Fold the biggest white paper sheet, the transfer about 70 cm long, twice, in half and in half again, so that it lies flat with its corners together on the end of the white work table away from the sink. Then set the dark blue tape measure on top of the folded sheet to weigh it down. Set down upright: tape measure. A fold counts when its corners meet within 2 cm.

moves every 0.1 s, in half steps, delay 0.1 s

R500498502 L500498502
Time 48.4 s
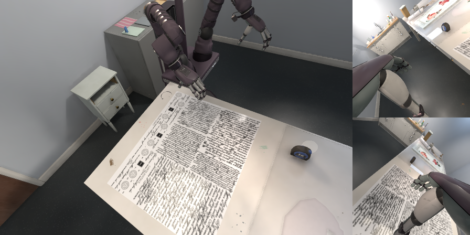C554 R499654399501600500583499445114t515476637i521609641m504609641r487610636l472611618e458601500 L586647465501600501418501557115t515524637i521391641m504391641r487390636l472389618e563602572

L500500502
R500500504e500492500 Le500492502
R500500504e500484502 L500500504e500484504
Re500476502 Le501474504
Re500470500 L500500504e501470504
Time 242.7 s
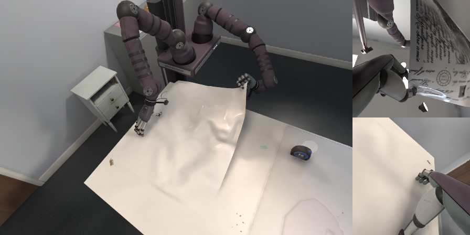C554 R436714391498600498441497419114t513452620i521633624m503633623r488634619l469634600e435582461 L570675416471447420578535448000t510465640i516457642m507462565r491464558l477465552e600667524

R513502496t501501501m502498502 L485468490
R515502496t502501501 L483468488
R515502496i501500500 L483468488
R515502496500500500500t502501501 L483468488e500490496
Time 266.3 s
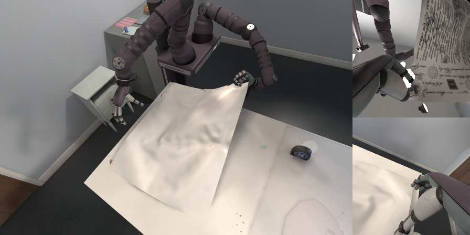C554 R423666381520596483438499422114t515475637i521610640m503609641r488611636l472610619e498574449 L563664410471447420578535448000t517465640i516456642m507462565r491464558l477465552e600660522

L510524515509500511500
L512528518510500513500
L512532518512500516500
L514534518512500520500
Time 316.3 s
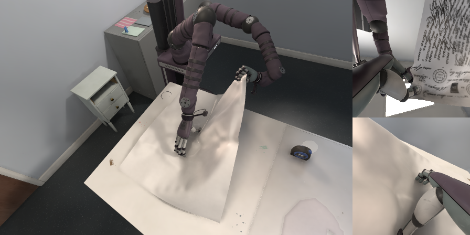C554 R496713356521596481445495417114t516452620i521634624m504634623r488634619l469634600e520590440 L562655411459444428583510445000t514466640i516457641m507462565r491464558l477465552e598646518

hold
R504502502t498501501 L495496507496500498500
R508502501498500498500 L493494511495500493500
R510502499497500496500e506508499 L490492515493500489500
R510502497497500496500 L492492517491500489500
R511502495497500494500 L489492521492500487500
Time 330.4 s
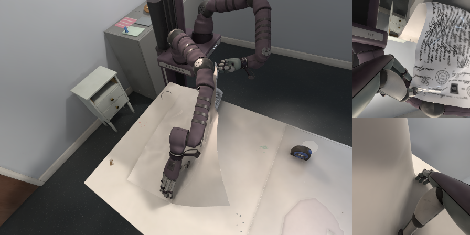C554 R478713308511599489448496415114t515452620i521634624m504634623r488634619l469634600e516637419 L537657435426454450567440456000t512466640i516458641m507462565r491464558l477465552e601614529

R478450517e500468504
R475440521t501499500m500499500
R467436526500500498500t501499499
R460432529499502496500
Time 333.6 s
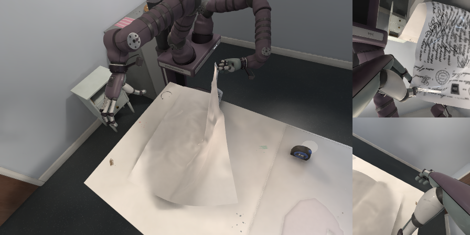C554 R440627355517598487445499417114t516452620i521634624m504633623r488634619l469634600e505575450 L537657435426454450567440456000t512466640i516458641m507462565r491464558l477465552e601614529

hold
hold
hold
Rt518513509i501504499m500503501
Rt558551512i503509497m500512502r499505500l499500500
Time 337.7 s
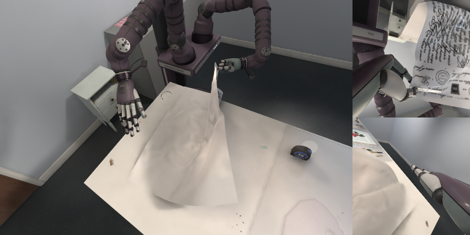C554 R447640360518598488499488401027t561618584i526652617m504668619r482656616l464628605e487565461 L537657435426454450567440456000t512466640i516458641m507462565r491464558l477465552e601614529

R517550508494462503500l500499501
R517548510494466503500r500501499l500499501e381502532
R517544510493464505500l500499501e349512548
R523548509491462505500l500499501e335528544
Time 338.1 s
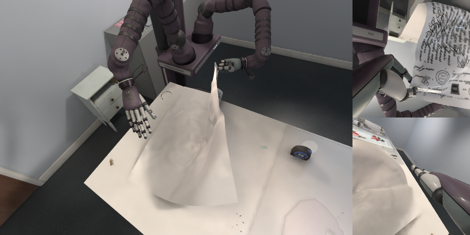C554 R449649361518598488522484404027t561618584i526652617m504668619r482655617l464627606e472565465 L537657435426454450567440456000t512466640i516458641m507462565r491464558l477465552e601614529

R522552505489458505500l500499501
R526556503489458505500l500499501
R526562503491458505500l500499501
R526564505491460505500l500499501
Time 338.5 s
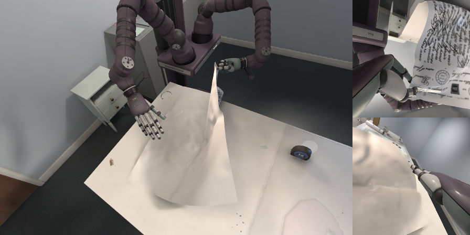C554 R455661361519598488549480415027t561618584i526652617m504668619r482656616l464625607e442573469 L537657435426454450567440456000t512466640i516458641m507462565r491464558l477465552e601614529

R524564505494460503500l500499501
R524564505494462503500
R526566501494462503500
R528570501491464505500
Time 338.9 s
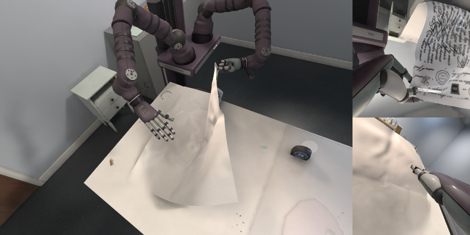C554 R459673361519598489569479430027t561618584i526652617m504668619r482656616l464624608e431583465 L537657435426454450567440456000t512466640i516458641m507462565r491464558l477465552e601614529

R529572497494466503500
R527572495494468503500
R523568491496474503500
R524564489496480501500e487552458
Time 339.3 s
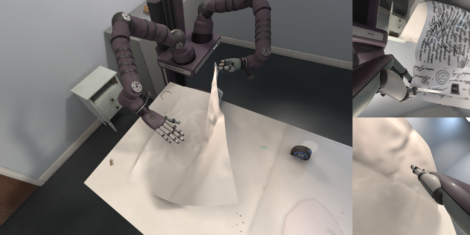C554 R464684360519598489580478445027t561618584i526652617m504668619r482656616l464624608e425592460 L537657435426454450567440456000t512466640i516458641m507462565r491464558l477465552e601614529

R522558487
R522552487498496500500
R515538490
R509518495
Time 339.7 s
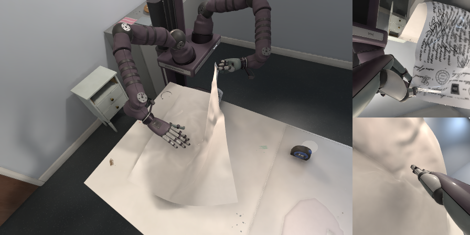C554 R468696357519598490584478451027t561618584i526652617m504668619r482656616l464624608e423602452 L537657435426454450567440456000t512466640i516458641m507462565r491464558l477465552e601614529

R502504500
hold
hold
hold
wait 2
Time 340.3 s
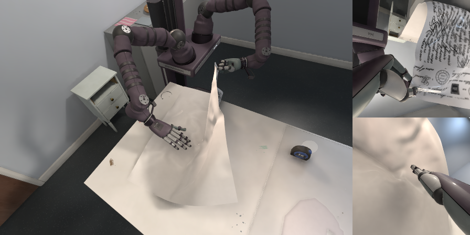C554 R468697357519598489584478450027t561618584i526652617m504668619r482656616l464624608e423602452 L537657435426454450567440456000t512466640i516458641m507462565r491464558l477465552e601614529

hold
R500506498
R501516494500498500500
R501528488
R502534486500496500500
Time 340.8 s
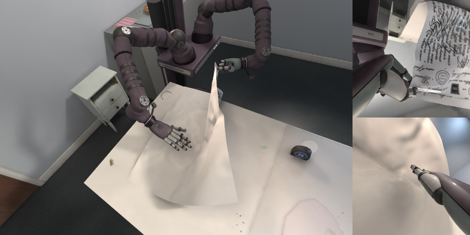C554 R468699356519598489584478451027t561618584i526652617m504668619r482656616l464624608e423603451 L537657435426454450567440456000t512466640i516458641m507462565r491464558l477465552e601614529

R504538486
R506540487
R507546489498498502500
R507548489498496500500
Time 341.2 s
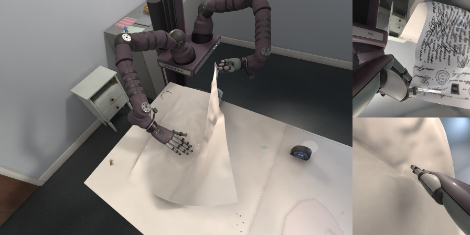C554 R469707353519598490585478452027t561618584i526652617m504668619r482656616l464624608e423611446 L537657435426454450567440456000t512466640i516458641m507462565r491464558l477465552e601614529

R507548493
R507546495500498500500
R506542497
R506538499
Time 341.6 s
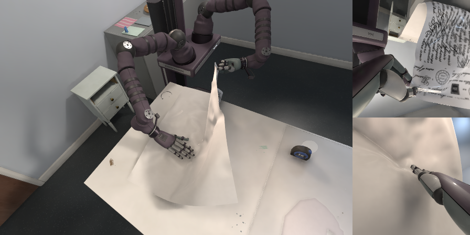C554 R471716351520598490586478454027t561618584i526652617m504668619r482656616l464624608e423618442 L537657435426454450567440456000t512466640i516458641m507462565r491464558l477465552e601614529

R504536500
R502530500
hold
R502510502
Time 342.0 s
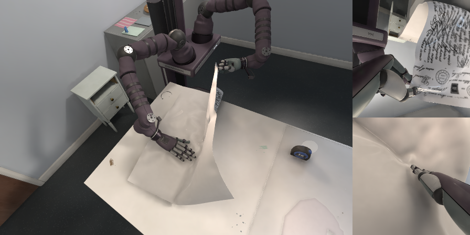C554 R472721351520597490586477454029t561618584i526653616m505671616r482656616l464624608e422622441 L537657435426454450567440456000t512466640i516458641m507462565r491464558l477465552e601614529

R504504502502502502500
R506502503502504502500
R510502503
R512502503501506504500
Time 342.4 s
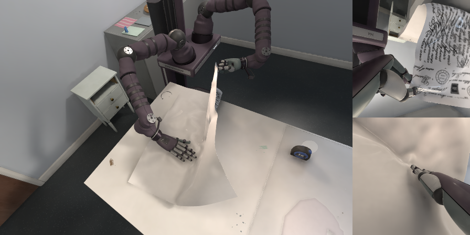C554 R472721351521597489585476454029t561618584i526654615m505671616r482656616l464624608e422623441 L537657435426454450567440456000t512466640i516458641m507462565r491464558l477465552e601614529

R514502504501506504500
R516500504501506504500
R516500504501506504500
R516500504503506504500
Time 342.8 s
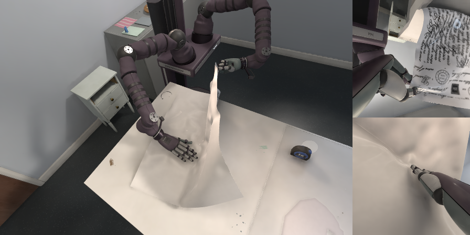C554 R475721350521597488584476451029t561618584i525654615m505671616r482656616l464624608e422622441 L537657435426454450567440456000t512466640i516458641m507462565r491464558l477465552e601614529

R514502504
R512502503502504502500
hold
hold
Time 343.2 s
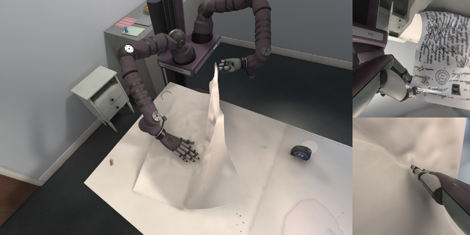C554 R477721350520597487582476448029t561618584i525654615m505670616r482656616l464624608e423620440 L537657435426454450567440456000t512466640i516458641m507462565r491464558l477465552e601614529

hold
hold
hold
hold
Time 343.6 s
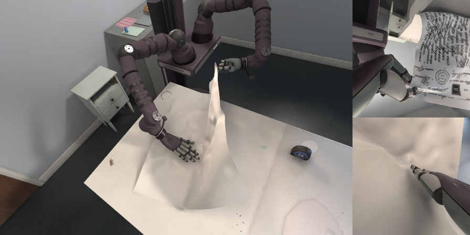C554 R477721350520597487582476448029t561618584i525654615m505670616r482656616l464624608e423620441 L537657435426454450567440456000t512466640i516458641m507462565r491464558l477465552e601614529

hold
hold
hold
hold
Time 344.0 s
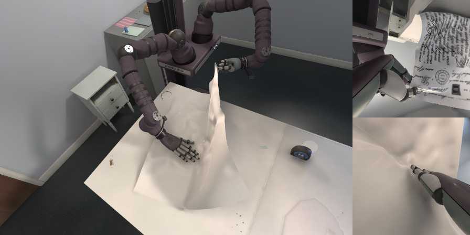C554 R477721350520597487582476448029t561618584i525654615m505670616r482656616l464624608e423620441 L537657435426454450567440456000t512466640i516458641m507462565r491464558l477465552e601614529

hold
hold
hold
hold
R497502506503502504500 L504496500501500504500
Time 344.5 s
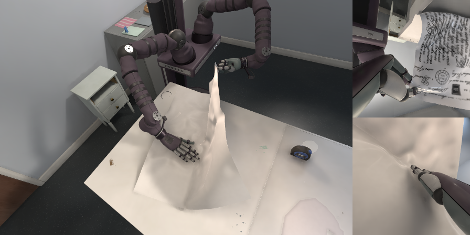C554 R477721350520597487582476448029t561618584i525654615m505670616r482656616l464624608e423620441 L537657435426454450567440456000t512466640i516458641m507462565r491464558l477465552e601614529

R497502508503504504500 L508496497503500506500
R495500511504506502500 L513494494505500509500
R492502513502508502500 L515492492507500511500
R490500515502510502500 L515492490508500513500
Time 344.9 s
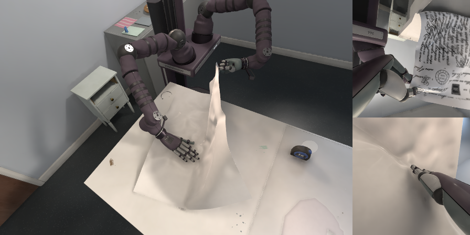C554 R477721351520597487581477447030t561618584i525654615m505670616r482656616l464624608e423619441 L539656434428452449569443455000t512466640i516458641m507462565r491464558l477465552e601616528

R490500517501510504500 L518490488508500513500
R490500517502510502500 L520490488510502513500
R488500517502510502500 L520490488510500515500
R488502517502510502500 L520492486510500515500
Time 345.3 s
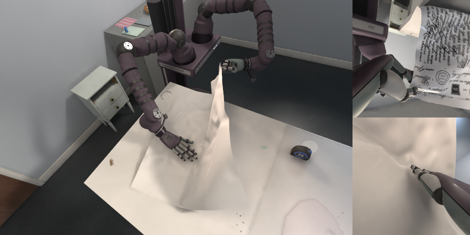C554 R476721353519597486578477442030t561618584i525654615m505670616r482656616l464624608e423617443 L542655432432450447573451452000t512466640i516458641m507462565r491464558l477465552e602619527

R490502517502512502500 L522490485510500517500
R490502519502512502500 L524490485510500517500
R490500519504512502500 L524490487510500515500
R490500519504510502500 L522490489510500515500
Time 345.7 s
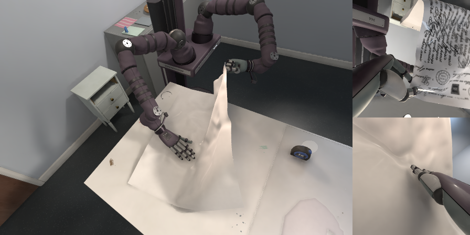C554 R474722355518597485574476437029t561618584i525655615m505670617r483657615l464624608e422615445 L546653428437447444577462449000t513466640i516457641m507462565r491464558l477465552e602624526

R490500517502510502500 L520490488510500515500
R490502517502510502500 L517492490508500515500
R490502515502508502500 L517494490508500513500
R492502515502508502500 L515494492507500511500
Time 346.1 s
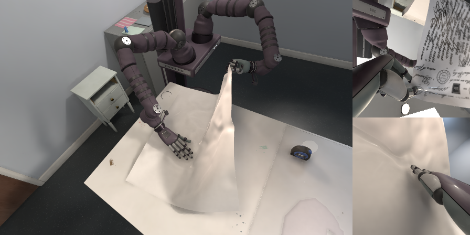C554 R472721357517597484570477433029t561618584i526655615m505670617r483657615l464624608e421612447 L550652426442445440580473447000t513466640i516457642m507462565r491464558l477465552e602628525

R494502513 L513494494505500509500
L506496497
R497500508504502500500
hold
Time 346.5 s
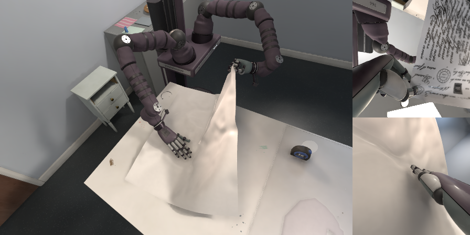C554 R472722359516597483568477430029t561618584i526655615m504670617r482657615l464624608e421611448 L553651424445444438581479446000t514465640i516457642m507462565r491464558l477465552e602630524

L500498504
R498502504
hold
hold
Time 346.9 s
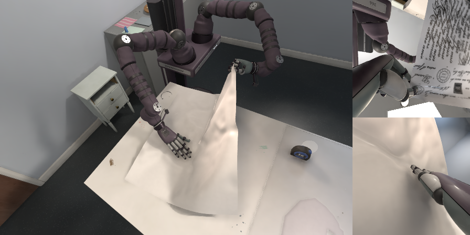C554 R472722359516597483567477430029t561618584i526655615m505670617r483657615l464624608e421611448 L553651424445444438582479446000t514465640i516457642m507462565r491464558l477465552e602630524

hold
hold
hold
hold
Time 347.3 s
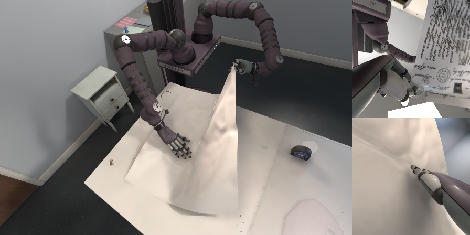C554 R472722359517597483567476430029t561618584i526655615m505670617r483657615l464624608e421611448 L553651424445444438582479446000t514465640i516457642m507462565r491464558l477465552e602630524

hold
hold
R498484504
R496468503
R498458502502498502500
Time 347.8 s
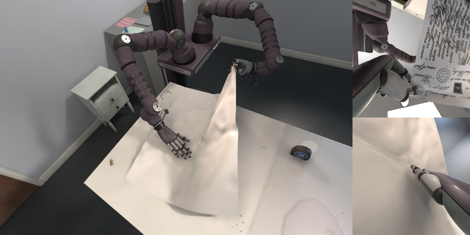C554 R471721359516597484567477430028t561618584i526653616m504668619r483656616l464624608e421611448 L553651424445444438582479446000t514465640i516457642m507462565r491464558l477465552e602630524

R498462500500494502500
R495470493500486502500e506492497
R490480487500480500500
R485484474500476500500
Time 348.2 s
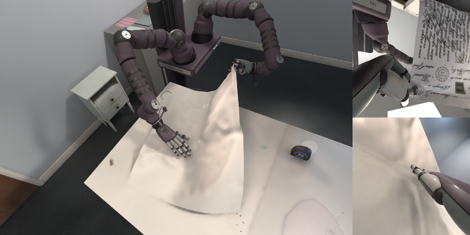C554 R471715358516598485571478433027t561618584i526652617m504668619r483656616l464624608e422607449 L553651424445444438582479446000t514465640i516457642m507462565r491464558l477465552e602630524

R481488461500474500500
R474488448500474500500
R467490442500474500500
R464492435500476500500
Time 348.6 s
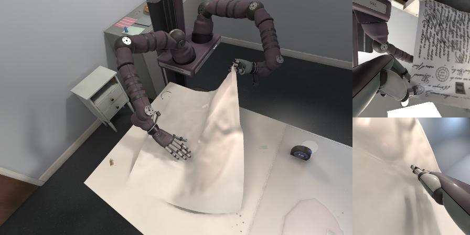C554 R467713350518598488581478446027t561618584i526652617m504668619r483656616l464624608e422612446 L553651424445444438582479446000t514465640i516457642m507462565r491464558l477465552e602630524

R464494433500478500500
R468496436500480500500
R470498446500484500500
R480498465500490500500
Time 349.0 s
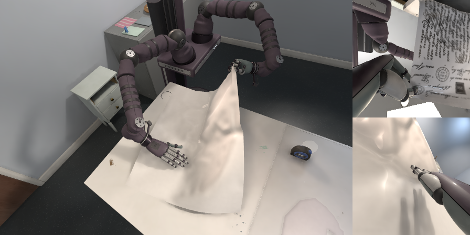C554 R461712338520598490588478457027t561618584i526652617m504668619r483656616l464624608e425625438 L553651424445444438582479446000t514465640i516457642m507462565r491464558l477465552e602630524

hold
L500498504500500500500
hold
hold
hold
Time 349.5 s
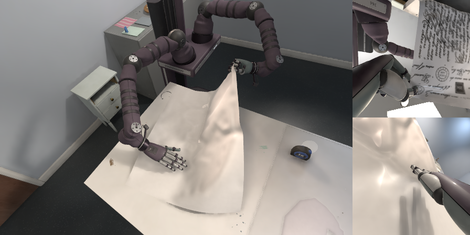C554 R460712335520598491589478460027t561618584i526652617m504668619r483656616l464624608e428631433 L553651424445444438582479446000t514465640i516457642m507462565r491464558l477465552e602630524

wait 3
R500496504
R501486508501500504500e508484497
R501476512503498508500
R504464515506498515500
R504456517508498517500
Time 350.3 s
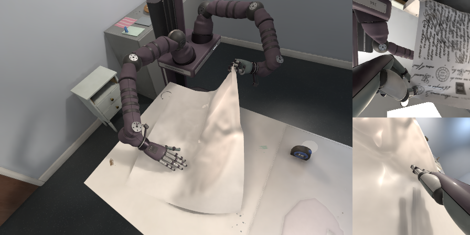C554 R459711336518598492589480460027t561618584i526652617m504668619r483656616l464624608e428628434 L553651424445444438582479446000t514465640i516457642m507462565r491464558l477465552e603630525

R506452519508496519500
R504450521508496517500
R504456519506496517500
R502462516506498515500
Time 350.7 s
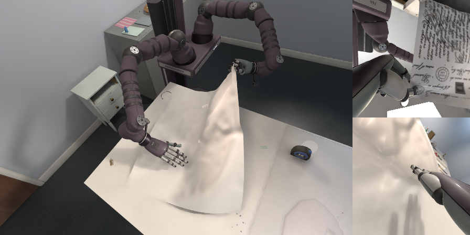C554 R460702339506600497592493461027t561618584i526652617m504668619r483656616l464624608e432616435 L553651424445444438582479446000t514465640i516457642m507462565r491464558l477465552e602630525

R503476512
hold
hold
hold
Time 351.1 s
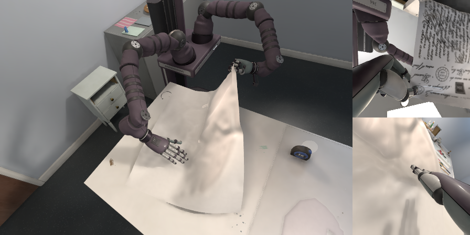C554 R460699341501600500592499462027t561618584i526652617m504668619r483656616l464624608e434613435 L553651424445444438582479446000t514465640i516457642m507462565r491464558l477465552e602630525

hold
hold
hold
R502496502
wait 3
Rt508496500
Rt509496500
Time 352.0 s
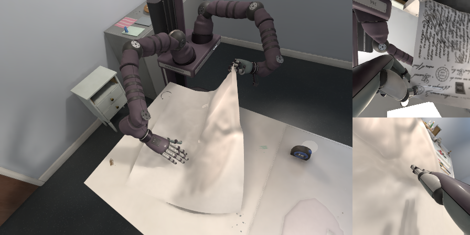C554 R460699341501600500592499462027t561618584i526652617m504668619r483656616l464624608e434613435 L553651424445444438582479446000t514465640i516457642m507462565r491464558l477465552e602630525

Rt509496500
Rt509495500
Rt509495500
Rt509495500
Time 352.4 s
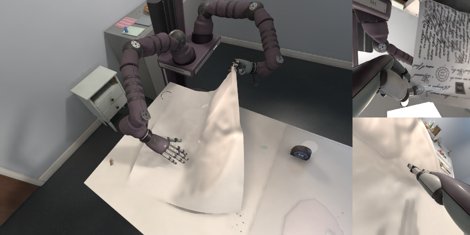C554 R460699341501600500592499462033t573612584i526652617m504668619r483656616l464624608e434613435 L553651424445444438582479446000t514465640i516457642m507462565r491464558l477465552e602630525

Rt508496498
Rt508494500
Rt507493502
Rt507492505
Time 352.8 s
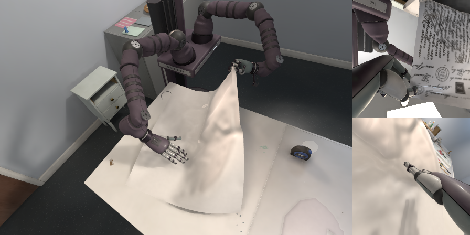C554 R460699341501600500592499462038t582607583i526652617m504668619r483656616l464624608e434613435 L553651424445444438582479446000t514465640i516457642m507462565r491464558l477465552e602630525

Rt506491505
Rt506491505
Rt506491504
Rt505491505
